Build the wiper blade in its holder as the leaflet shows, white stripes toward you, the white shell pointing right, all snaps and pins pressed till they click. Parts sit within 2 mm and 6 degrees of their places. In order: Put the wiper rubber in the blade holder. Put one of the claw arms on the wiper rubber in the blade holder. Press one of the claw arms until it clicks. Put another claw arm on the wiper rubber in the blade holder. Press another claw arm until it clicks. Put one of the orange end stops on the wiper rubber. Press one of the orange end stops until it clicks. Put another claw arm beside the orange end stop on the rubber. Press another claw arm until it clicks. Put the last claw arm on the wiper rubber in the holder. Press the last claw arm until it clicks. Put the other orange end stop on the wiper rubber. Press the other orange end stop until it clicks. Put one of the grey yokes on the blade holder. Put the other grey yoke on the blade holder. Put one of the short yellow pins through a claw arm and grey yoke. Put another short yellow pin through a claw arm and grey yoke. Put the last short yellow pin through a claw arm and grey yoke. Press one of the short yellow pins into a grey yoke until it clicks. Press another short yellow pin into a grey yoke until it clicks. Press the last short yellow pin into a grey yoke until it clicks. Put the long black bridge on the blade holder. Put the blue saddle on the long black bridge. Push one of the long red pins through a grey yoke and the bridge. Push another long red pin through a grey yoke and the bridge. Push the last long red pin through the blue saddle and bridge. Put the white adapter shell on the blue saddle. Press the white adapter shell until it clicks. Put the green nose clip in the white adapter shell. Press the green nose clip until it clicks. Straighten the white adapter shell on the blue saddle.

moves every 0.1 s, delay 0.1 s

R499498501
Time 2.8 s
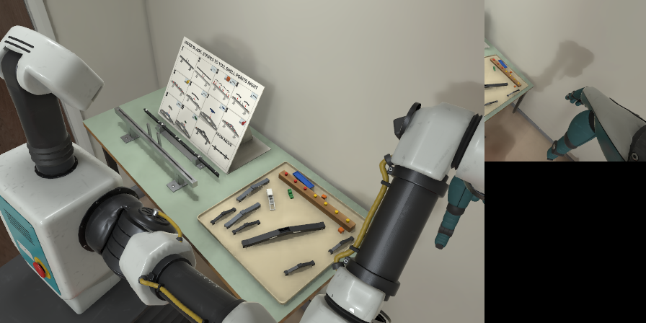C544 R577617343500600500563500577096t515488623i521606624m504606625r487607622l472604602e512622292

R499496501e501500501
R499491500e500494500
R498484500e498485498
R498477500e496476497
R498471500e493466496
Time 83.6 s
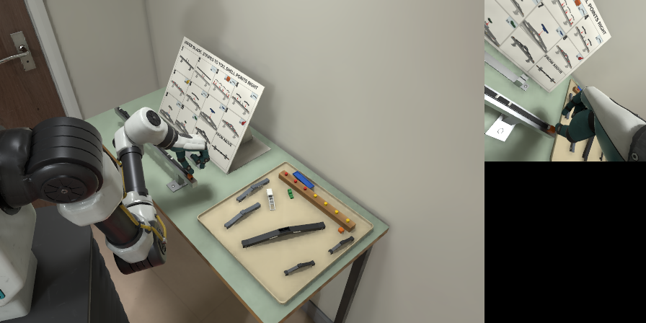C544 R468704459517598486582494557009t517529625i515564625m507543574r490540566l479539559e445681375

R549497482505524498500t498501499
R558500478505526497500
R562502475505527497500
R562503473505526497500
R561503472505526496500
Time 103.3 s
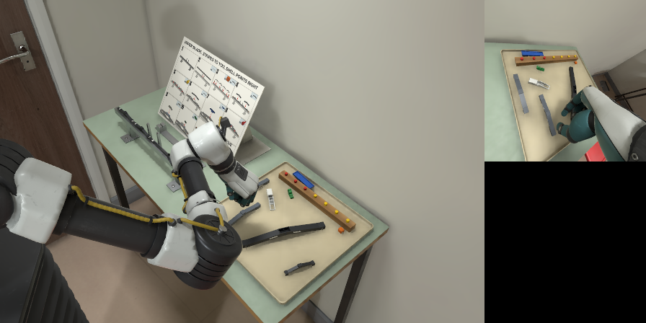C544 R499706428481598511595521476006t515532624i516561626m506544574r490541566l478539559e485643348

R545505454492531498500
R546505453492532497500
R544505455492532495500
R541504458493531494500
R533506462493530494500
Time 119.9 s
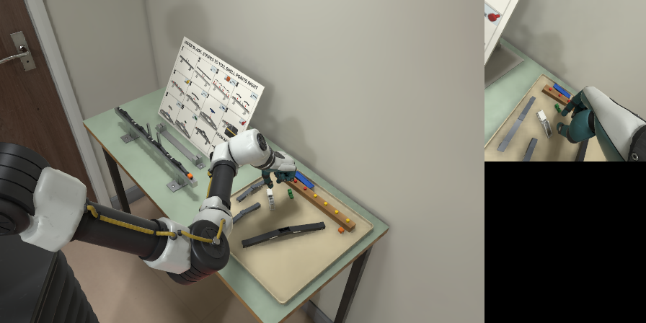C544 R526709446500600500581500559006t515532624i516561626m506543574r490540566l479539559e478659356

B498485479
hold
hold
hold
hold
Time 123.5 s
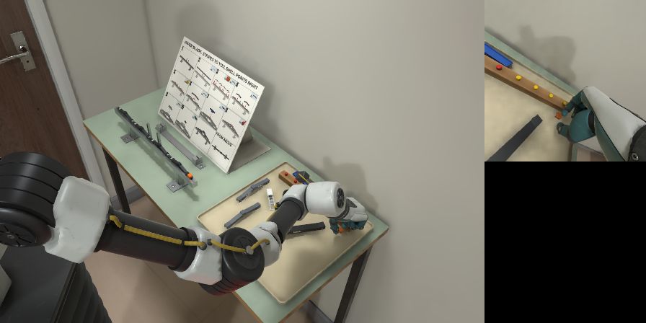C544 R565723420500600500583501555006t515532624i516561625m506543574r490540566l479539559e492653348

R499500499
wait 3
R498500499
hold
hold
Ri499501500
hold
hold
R496500499
R494500499
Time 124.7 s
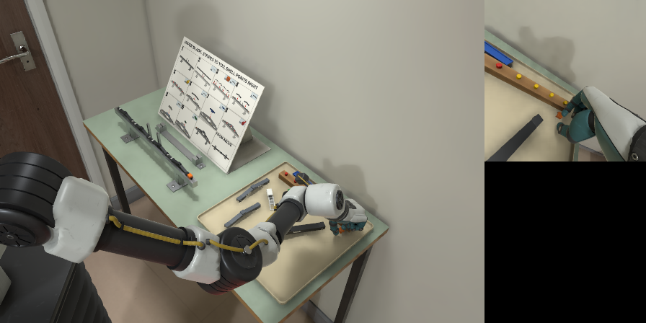C544 R566724420500600500583500555005t515532624i515561625m506543574r490540566l479539559e491654349

R491500499
R489500499
R489500498
R489500498
R489500498i500499500
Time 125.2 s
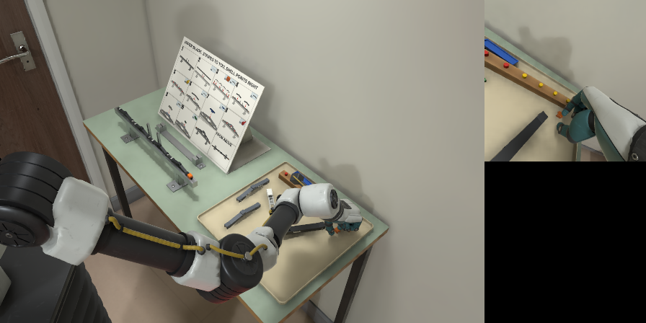C544 R562724419500600500583500555006t515532624i515562625m506543574r490540566l479539559e492654345

R489499498
R491497499
R494493499i500498500
R497484500
R498476500
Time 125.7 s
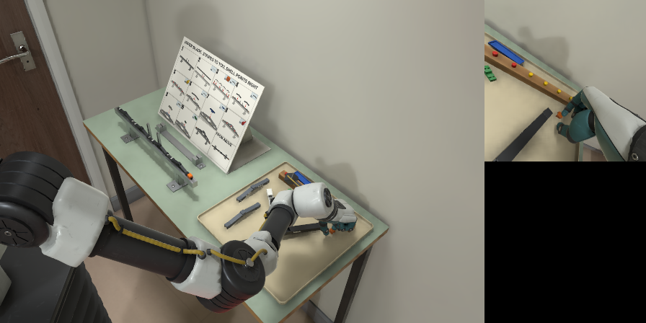C544 R559723419500600500583500555005t515532624i515561626m506543574r490540566l479539559e492654341

R498475500i500501500
R498479500i500501500
R499487500
R499493500
hold
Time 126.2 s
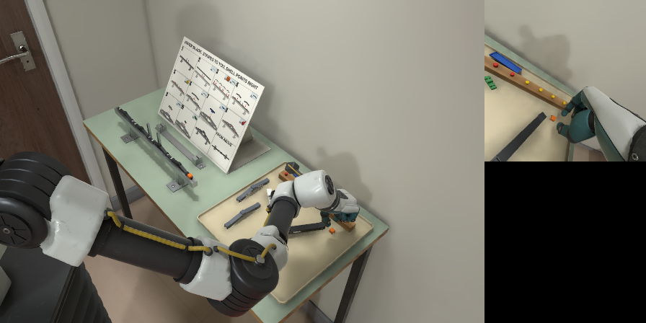C544 R559714419500600500583500555006t515532624i516561626m506543574r490540566l479539559e497648337

hold
R500498500
R501497501
R503497504
R504498505
R503499505
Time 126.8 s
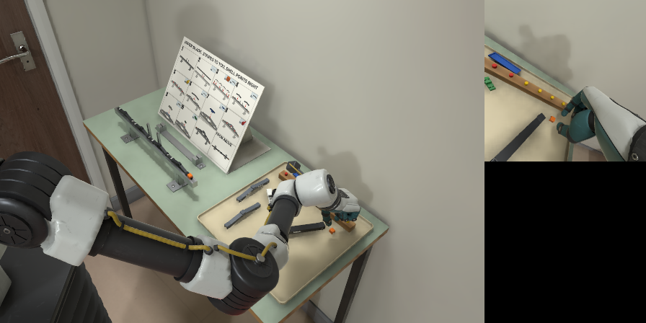C544 R560714420500600500583500555006t515532624i516561626m506543574r490540566l479539559e497648338

R501500503
R500499502
R500498501500500499500
hold
hold
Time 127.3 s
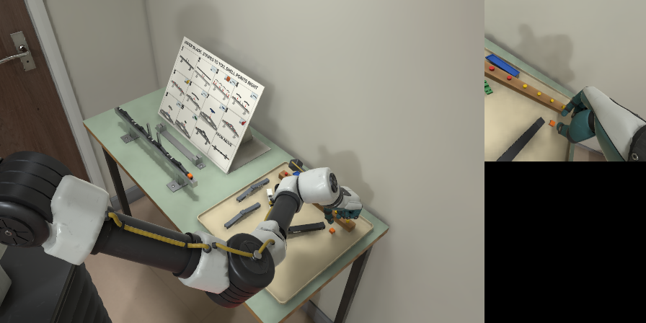C544 R561714421500600500583500555006t515532624i516561626m506543574r490540566l479539559e496649341

hold
R498503499t500497501i500503500
R498508499
R498515499t500498500
R498517499
R498517499
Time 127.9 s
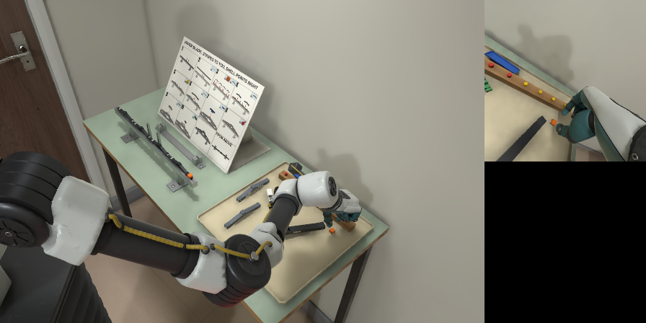C544 R561718421500600500583500555009t515529625i516564626m506543574r490540566l479539559e494652343

R499512499
R499510500
R499509499
R498507500
R498505499
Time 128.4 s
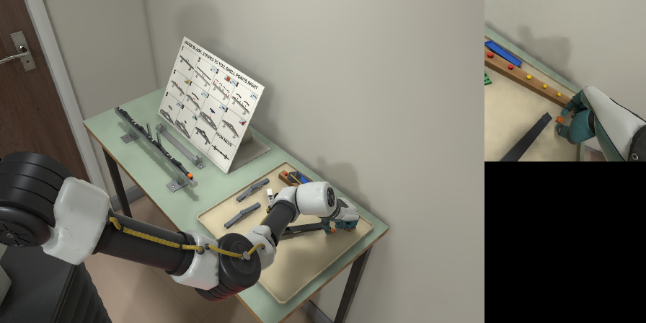C544 R561725421500600500583500555009t515529624i516564626m506543574r490540566l479539559e490655347

hold
hold
hold
Rt500505500i500495500
hold
Rt500505500i500494500
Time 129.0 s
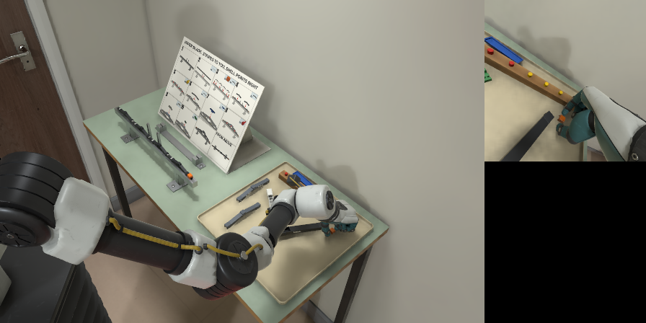C544 R561727421500600500583500555008t515530624i516563626m506543574r490540566l479539559e490656348

Rt500504500i501494500
Rt500504500i501494500
Rt500501500i500497499
Rt501505498i501493497m500500499r500500499
Rt501510497i502490496m500500497r500500497l500500498
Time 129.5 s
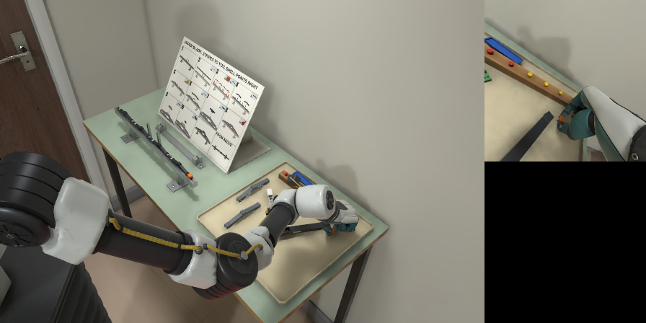C544 R561727421500600500583500555001t515535625i516558626m506543574r490540566l479539559e490656347

Rt501512496i502489496l501500497
Rm500500497r500500497
R499498500t501512496i501489496m500500497r500500497l501501498
R499497500m500500497r500500497l501501498
R499494500m500500497r500500497l500500498
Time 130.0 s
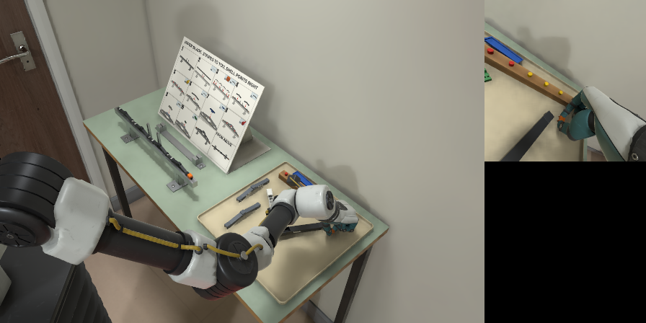C544 R561727421500600500583500555000t515536624i516556625m506544570r490540562l479539556e490656348

R499489500m500500497r500500497l500500498
R497483501
R495478503m500500497r500501498l500501498
R488475510
R478472521
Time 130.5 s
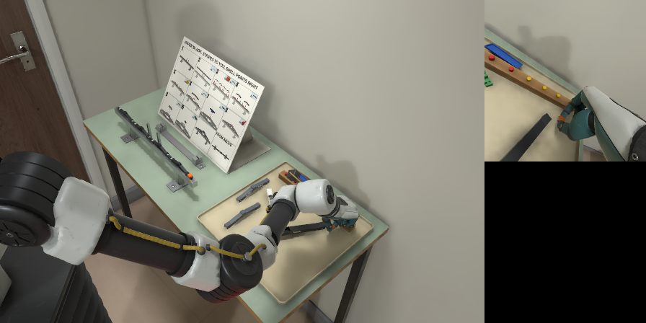C544 R560722421500600500583500555000t515536624i516557625m507544566r490540558l479540553e492654345

R465474531t502511496m500501498r500501499l500501499
R454478540
R448484544
R445488546i502489496r499501499
R444492543
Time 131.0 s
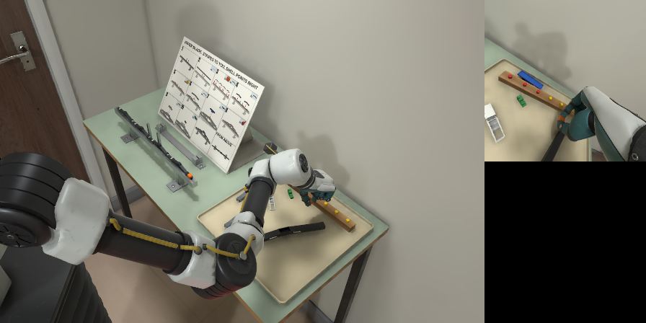C544 R544711437500600500584500555000t515536624i516556625m507545563r490541557l478542551e487658350

R443494541
R441495538
R440495535
R441496529
R445497524
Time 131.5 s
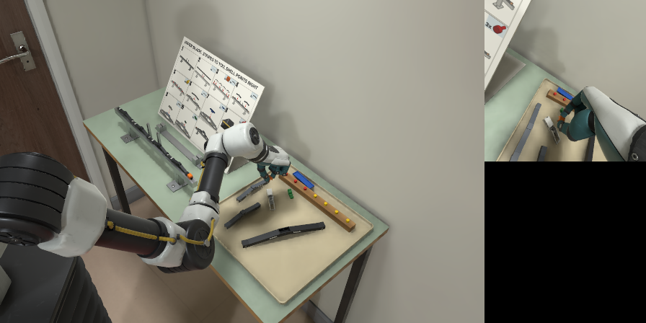C544 R519709455500600500584500555000t515536624i516556625m507545563r490542556l478542551e468668367

R457498515
R471498508
R484499503
R493498500
hold
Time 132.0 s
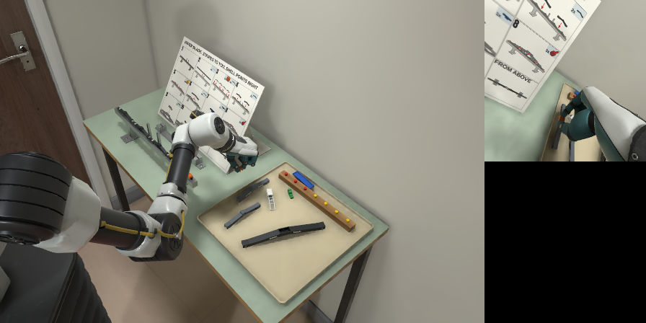C544 R498709464500600500583500555000t515536624i516556625m507545563r490542556l478542551e454671374

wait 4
R500498499
hold
hold
hold
Rr500501499l501499501
hold
hold
Rl501499501
hold
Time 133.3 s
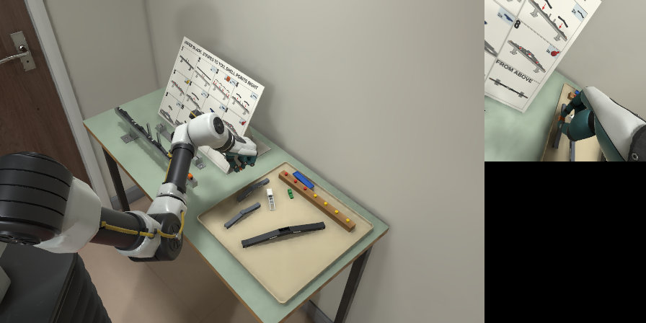C544 R498708464500600500583500555000t515536624i516556625m507545563r490543556l479541552e454671374

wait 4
B502502501
B508508503
B516516506
R496499502500501500500 B525525509
B532533512
B538539514
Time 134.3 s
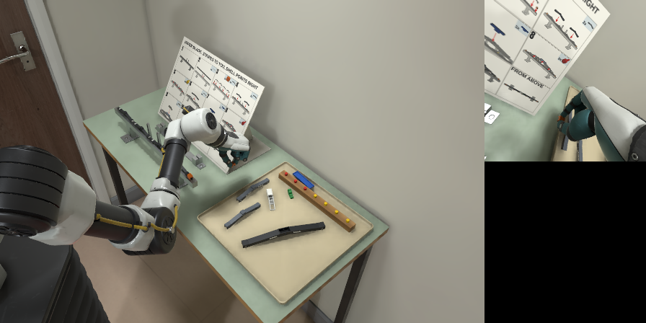C544 R490708471500600500583500556000t515536624i516556625m507545563r490543556l479540552e447671381

B543544515
B545546516
B546547517
B544546517
B542543516
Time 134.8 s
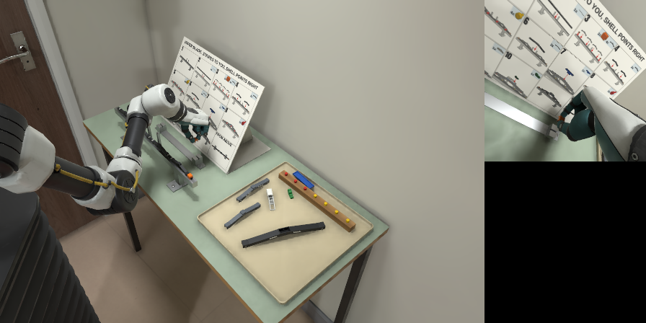C544 R459709500500600500580500560000t515536624i516556625m507545563r490543556l479540552e422671407

R500497498 B537538514
B531531511
B524524509
B516516506
B507507503
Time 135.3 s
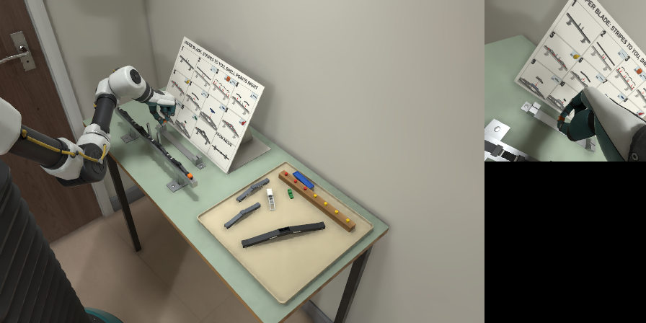C544 R433708523500600500577500564000t515536624i516556625m507545563r490543556l479540552e401671427

hold
hold
hold
hold
hold
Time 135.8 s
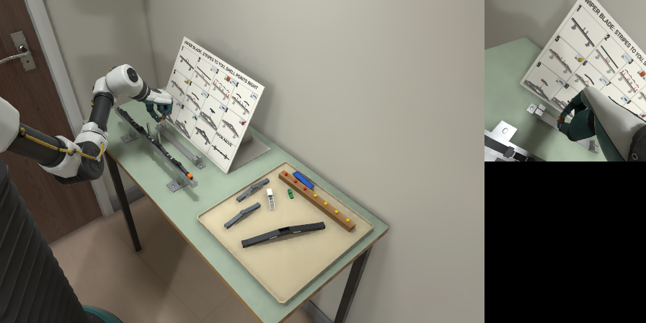C544 R432708524500600500577500564000t515536624i516556625m507545563r490543556l479540552e399671429

hold
hold
hold
hold
hold
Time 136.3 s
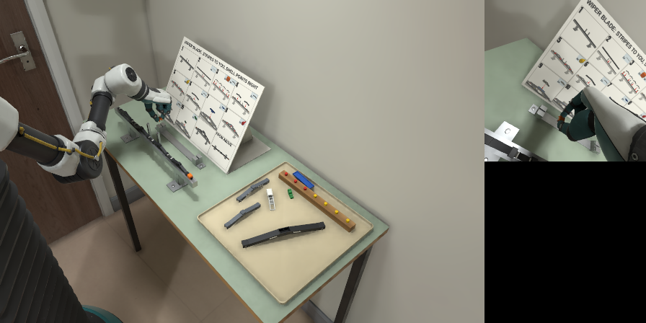C544 R431708525500600500576500564000t515536624i516556625m507545563r490543556l479540552e398671430

R495497501
R490495503
R479490508
R468487513
R455484518
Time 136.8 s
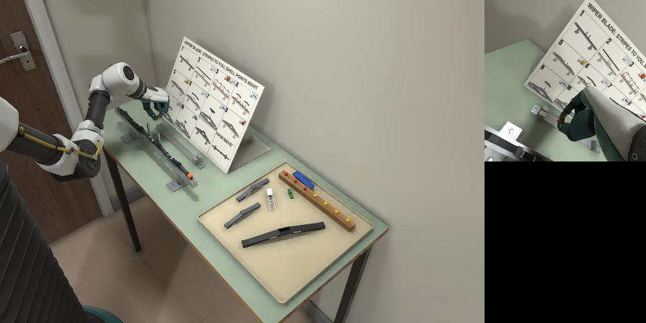C544 R427707526500600500577500564000t515536624i516556625m507545563r490543556l479540552e396671431

R447484520
R444485521
R446489519500501500500
R454495516
R463501512
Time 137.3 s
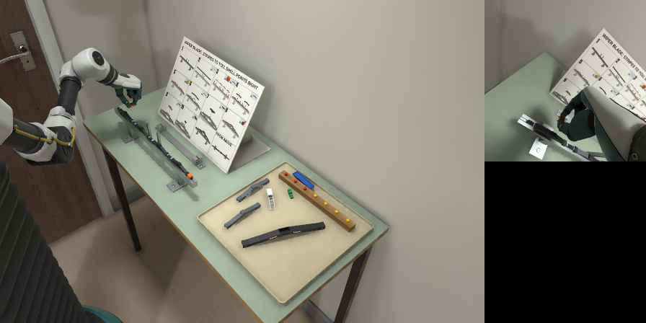C544 R404701536500600500577500564000t515536624i516556625m507545563r490543556l479540552e377667441

R477504508
R487504503
R495501501
R497500499
hold
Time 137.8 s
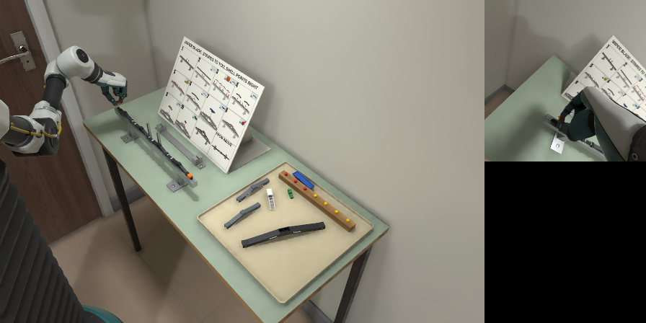C544 R393703540500600500577500564000t515536624i516556625m507545563r490543556l479540552e370663444

hold
R498502499501501499500
R497505498502502497500
R496507498503503497500
R496506498503503497500
R498505499
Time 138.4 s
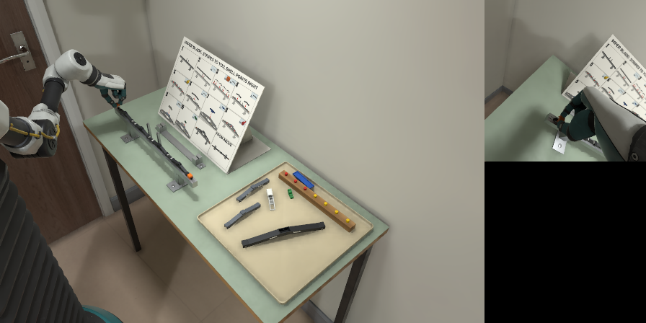C544 R392705540502600502578497562000t515536624i516556625m507545563r490543556l479540552e369664443

R499504500
R501502500500501499500
R501501500
R500503499
R499504498
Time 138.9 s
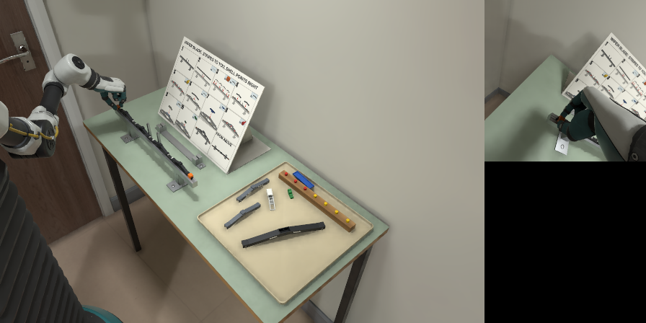C544 R392707540505600503580494560000t515536624i516556625m507545563r490543556l479540552e368664443

hold
hold
hold
R499501499499500501500
R500499499499500502500
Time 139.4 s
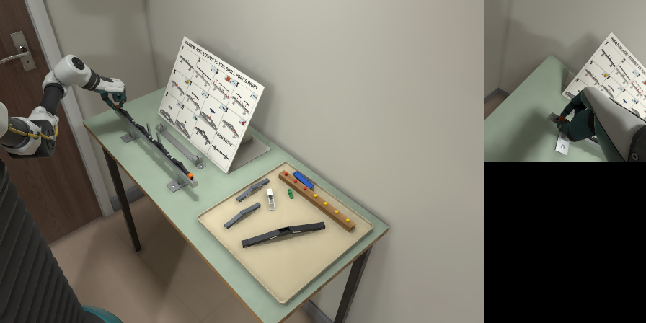C544 R392708540505600504580494560000t515535624i516556625m507545563r490543556l479540552e368664443

R501499500497500504500
R502498500495500506500
hold
R500497499498500502500
R499498499
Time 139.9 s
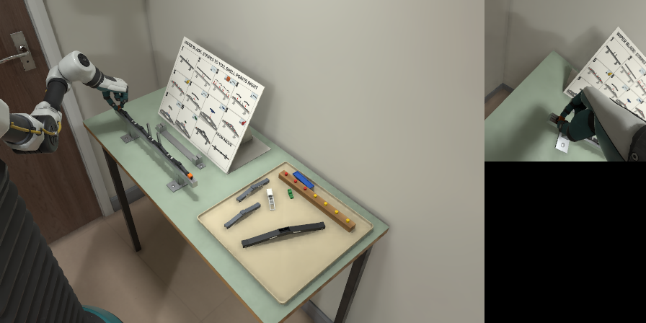C544 R393708541499600499580502560000t515535624i516556625m507545563r490543556l479540552e370662445

hold
hold
R499499499501499498500
R498499498502499497500
R497500498503499496500
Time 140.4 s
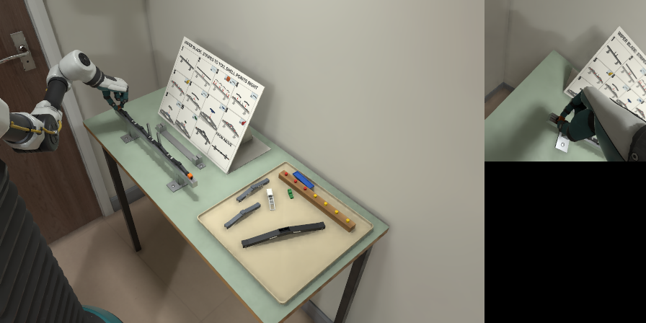C544 R393708541499600498580502560000t515535624i516556625m507545563r490543556l479540552e370662446

R498499498503500497500
R499499498502500498500
R499499499
hold
hold
